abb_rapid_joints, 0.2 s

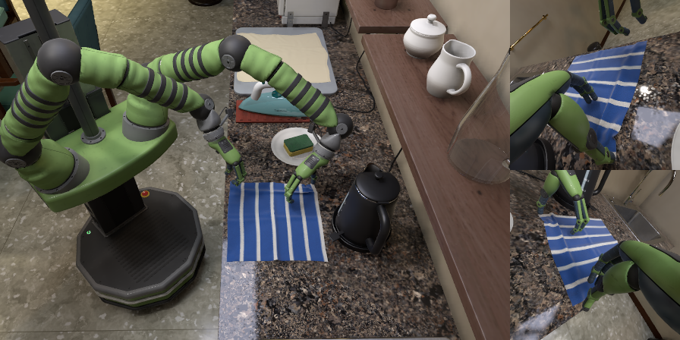R joints -52 49 1 100 112 -48 -74, 505 207 67, 0 0 -100, 100 -9 0, 31, tips 15 18 147, 23 64 144, 6 64 144. L joints 4 50 -24 65 -145 -80 54, 690 352 25, 0 -3 -100, 7 100 -3, 97, tips 15 15 144, 23 -97 144, 6 -98 144. Torso joints 480. Camera 1096 -303 991, -45 47 -76, 72 70 1
T_ROB_R: MoveAbsJ [-51.8,48.8,1.4,99.8,112.4,-48.1,-74.0], vmax, fine, tool0;
T_ROB_R: g_MoveTo 30.7;
T_ROB_R: Set_thumb [14.7,17.8,146.5];
T_ROB_R: Set_index [23.4,63.5,144.0];
T_ROB_R: Set_middle [5.9,63.6,143.8];
T_ROB_L: MoveAbsJ [4.4,50.5,-24.2,65.2,-144.7,-79.6,54.1], vmax, fine, tool0;
T_ROB_L: g_MoveTo 97.1;
T_ROB_L: Set_thumb [15.4,14.8,144.4];
T_ROB_L: Set_index [23.0,-96.8,143.8];
T_ROB_L: Set_middle [6.1,-97.9,143.8];
Set_torso [480.3];

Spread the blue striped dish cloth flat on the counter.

T_ROB_R: g_MoveTo 30.9;
T_ROB_R: Set_thumb [14.9,18.2,146.6];
T_ROB_R: Set_index [23.3,63.0,144.0];
T_ROB_R: Set_middle [5.8,63.2,143.7];
T_ROB_L: MoveAbsJ [3.6,49.7,-24.3,67.0,-144.6,-78.6,53.9], vmax, fine, tool0;
T_ROB_L: g_MoveTo 94.0;
T_ROB_L: Set_thumb [15.4,15.1,143.5];
T_ROB_L: Set_index [23.2,-94.0,143.6];
T_ROB_L: Set_middle [6.1,-93.9,143.8];
